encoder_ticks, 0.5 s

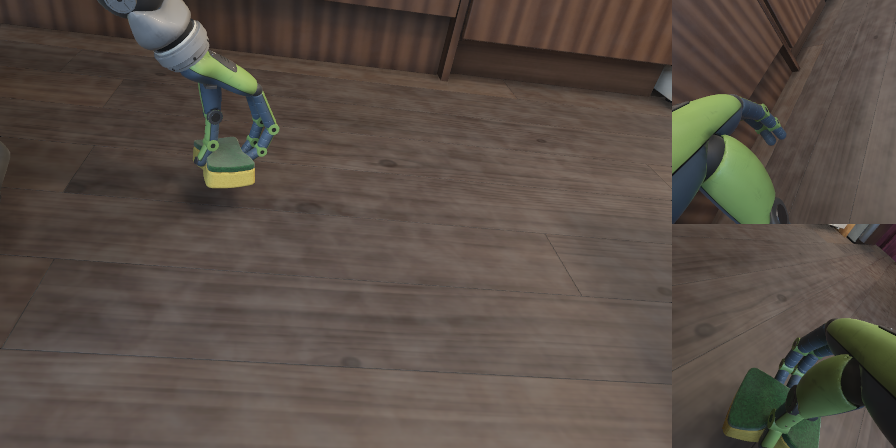R joints 19 93 5 95 24 -58 -27, 539 -203 77, 0 0 -100, 92 -40 1, 46, tips 15 10 146, 24 71 144, 6 71 144. L joints -21 79 -12 82 59 -21 -46, 713 1 280, 0 0 -100, -100 0 0, 118, tips 15 27 141, 23 -110 144, 6 -110 144. Torso joints 106. Camera 117 -732 452, 65 49 -58, 67 -73 13
2265,3104,2106,3133,2323,1387,1746,46,15,10,146,24,71,144,6,71,144,1804,2945,1916,2985,2715,1813,1522,118,15,27,141,23,-110,144,6,-110,144,106

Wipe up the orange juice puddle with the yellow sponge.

2392,3026,2036,3177,2162,1440,1795,31,15,13,146,23,68,143,6,68,144,1802,2942,1915,2988,2718,1814,1520,118,15,27,141,23,-110,144,6,-110,144,104
